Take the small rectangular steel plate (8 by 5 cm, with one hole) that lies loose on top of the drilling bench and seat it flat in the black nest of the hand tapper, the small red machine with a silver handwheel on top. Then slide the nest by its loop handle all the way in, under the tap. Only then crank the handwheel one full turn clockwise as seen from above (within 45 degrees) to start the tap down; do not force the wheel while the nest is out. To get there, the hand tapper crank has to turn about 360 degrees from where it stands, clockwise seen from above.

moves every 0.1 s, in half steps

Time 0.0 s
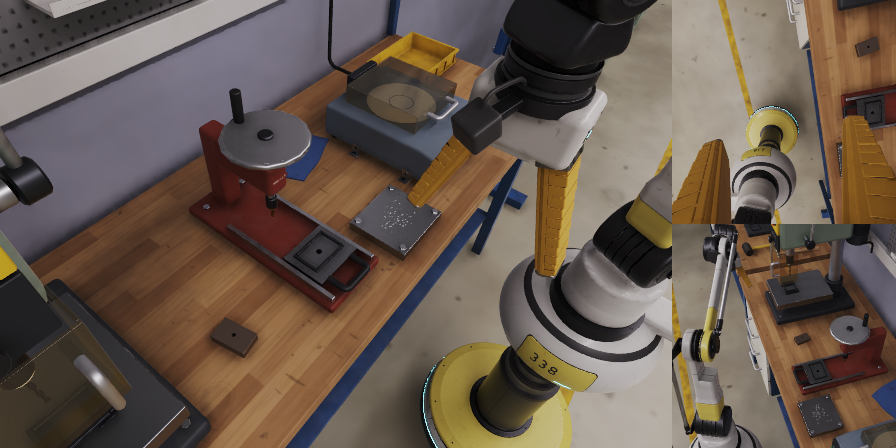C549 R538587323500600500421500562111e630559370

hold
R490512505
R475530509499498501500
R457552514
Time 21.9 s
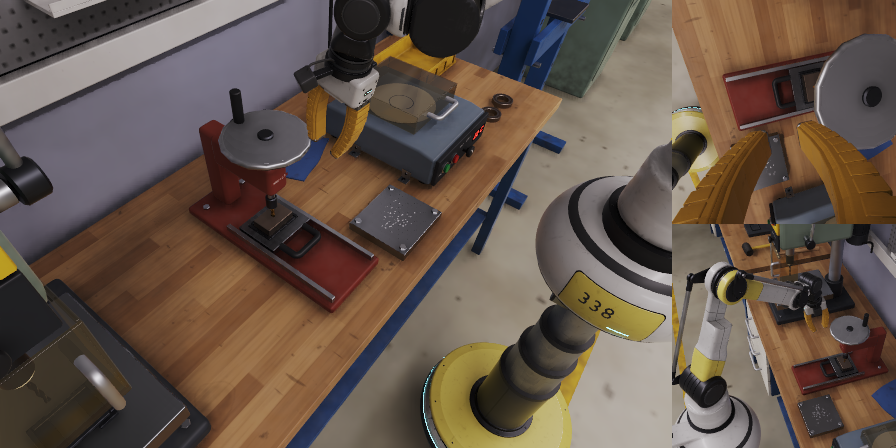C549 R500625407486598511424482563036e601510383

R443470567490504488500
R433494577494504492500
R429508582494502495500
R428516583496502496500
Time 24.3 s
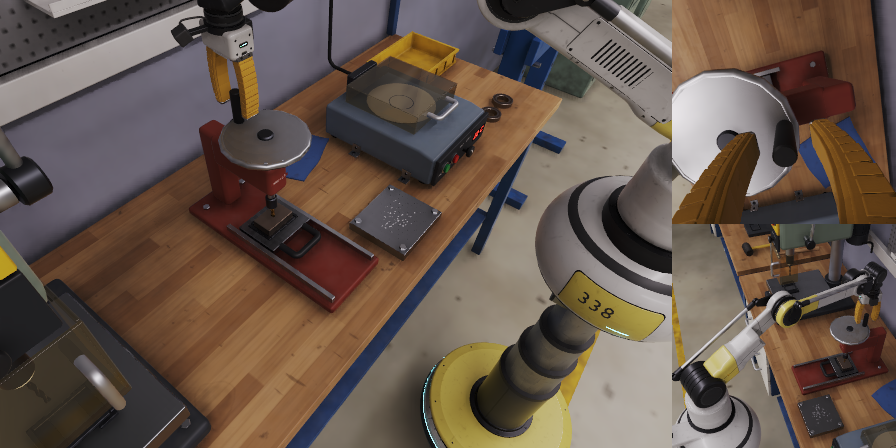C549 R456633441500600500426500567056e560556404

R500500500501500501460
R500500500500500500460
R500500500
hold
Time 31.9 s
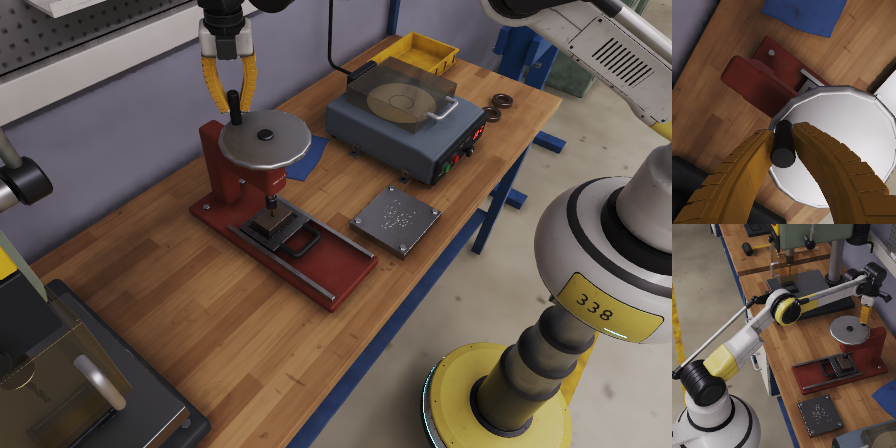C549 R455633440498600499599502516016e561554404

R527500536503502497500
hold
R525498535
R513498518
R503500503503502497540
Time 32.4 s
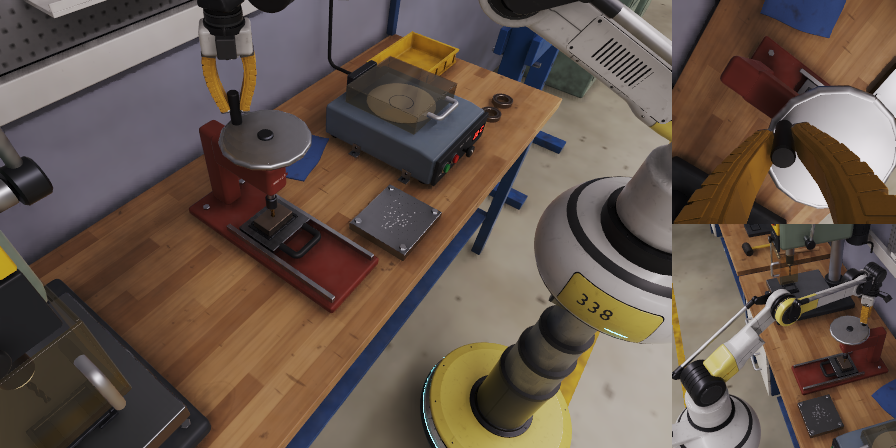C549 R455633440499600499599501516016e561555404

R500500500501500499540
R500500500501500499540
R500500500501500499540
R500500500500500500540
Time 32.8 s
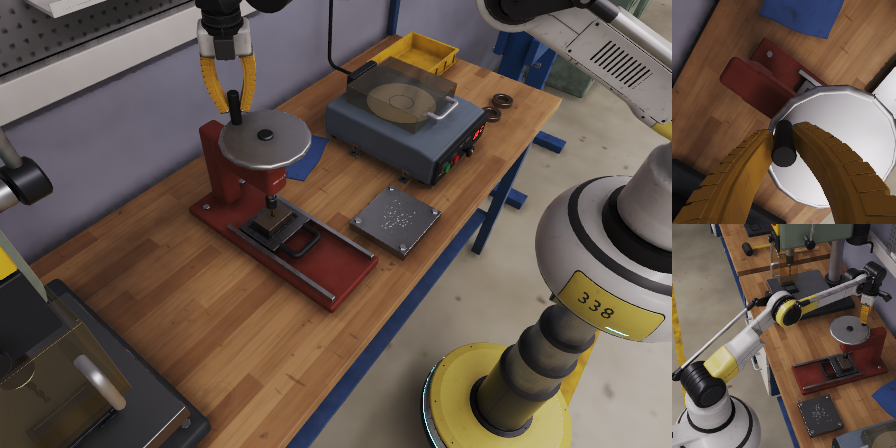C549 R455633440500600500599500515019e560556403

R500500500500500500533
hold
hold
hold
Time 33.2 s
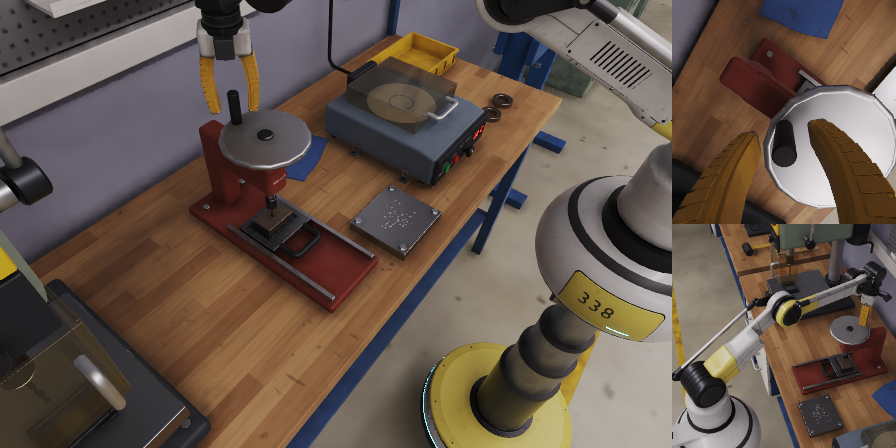C549 R455633439500600500599500515052e560557403

hold
R501496499
R500478500
R500454500500500500540
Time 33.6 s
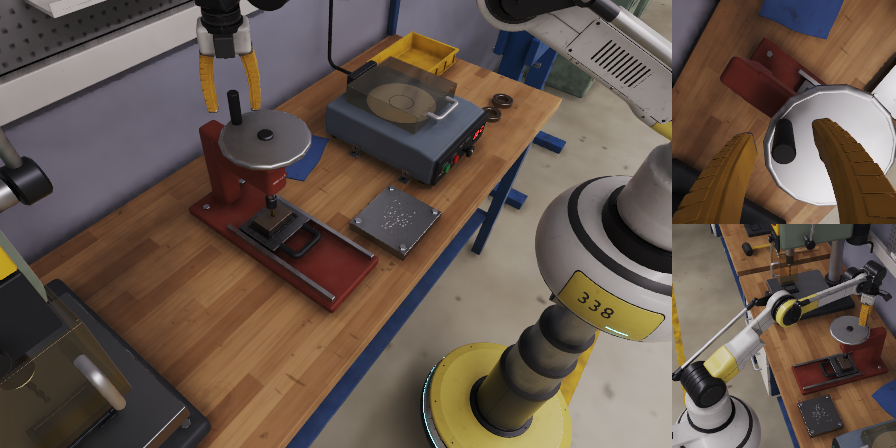C549 R455631439500600500599500515061e560556403

R507434498500500500540
R520424494500500500535
R546436483
R574456473
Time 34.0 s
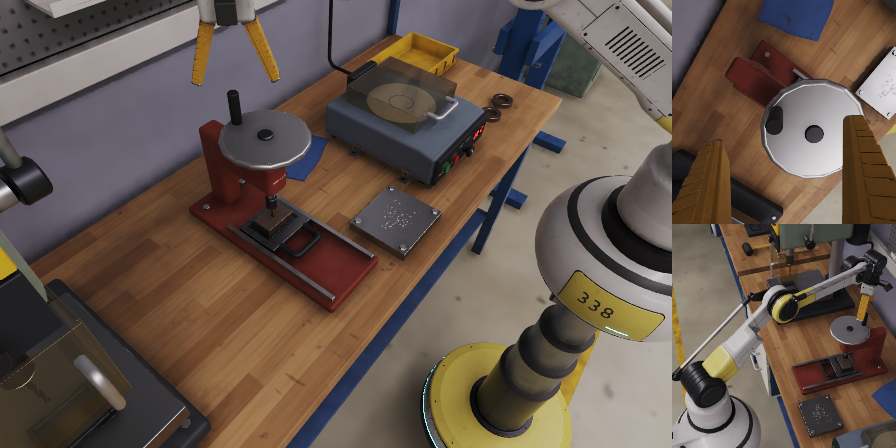C549 R460617438500600500599500515111e565545401

R584470472
R577476473
R557486480
R541490486
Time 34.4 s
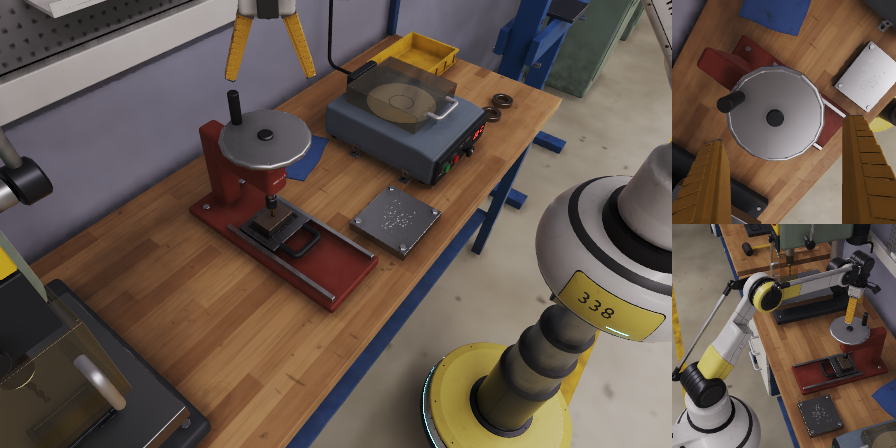C549 R476611432499600500599501515111e580526396

R522494494
R507498498
hold
hold
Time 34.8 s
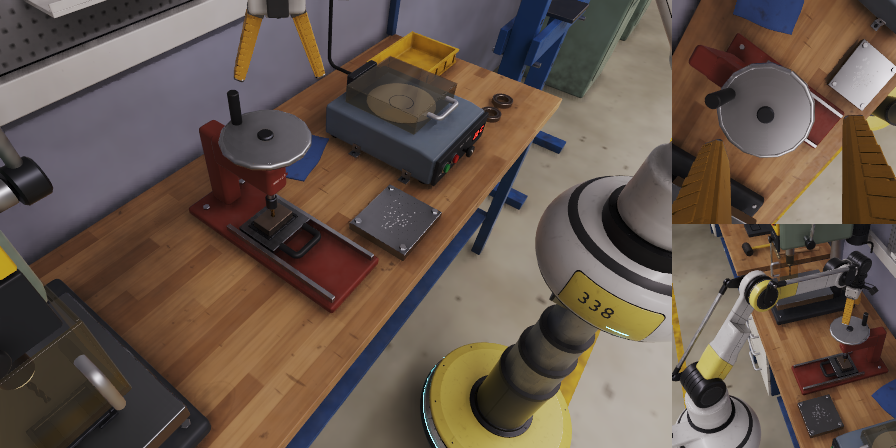C549 R479611431500600500599500515111e582524396

hold
hold
hold
hold
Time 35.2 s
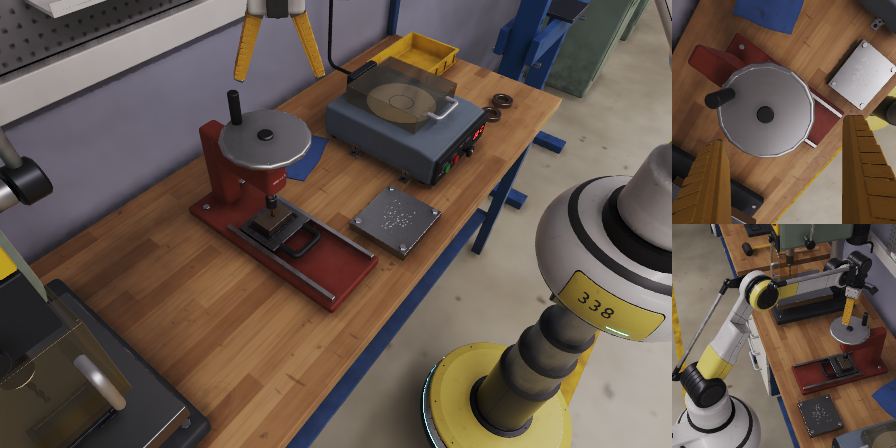C549 R479611431500600500599500515111e582525396

hold
hold
hold
hold
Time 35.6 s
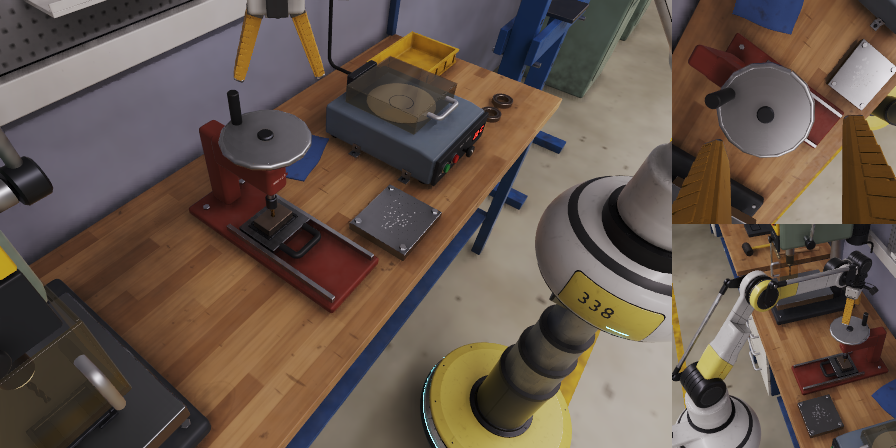C549 R479611431500600500599500515111e582525396

hold
hold
hold
hold
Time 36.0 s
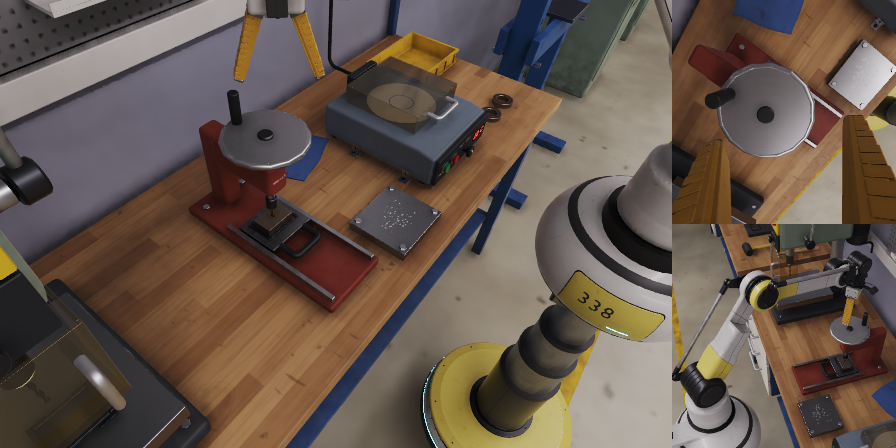C549 R479611431500600500599500515111e582525396

done
